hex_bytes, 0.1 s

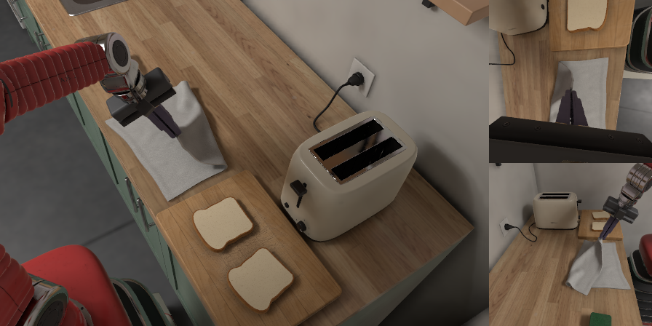R -123 780 662, 37 91 17, -83 41 -39, 3. Camera 891, 4 80 59, 100 -5 0

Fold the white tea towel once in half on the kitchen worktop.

800800800800800800FFF
